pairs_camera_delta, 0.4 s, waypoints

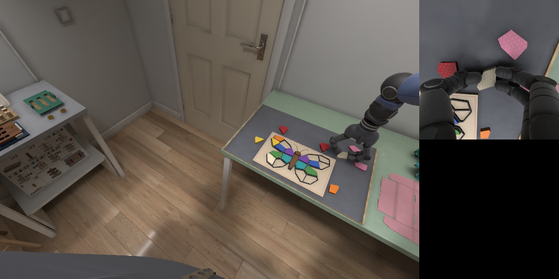R 608 67 874, 0 66 75, 82 43 -38, 24, tips 0 -26 159, 15 20 159, -15 22 160. Camera 719, -1 -67 -75

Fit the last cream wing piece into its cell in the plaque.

position x=-20 y=-5 z=-29 rotation rx=+0.2 ry=+12.2 rz=+13.9 grip=-14 thumb thumb_x=+0 thumb_y=+3 thumb_z=-2 index index_x=+0 index_y=-1 index_z=+0 middle middle_x=+0 middle_y=-3 middle_z=-1
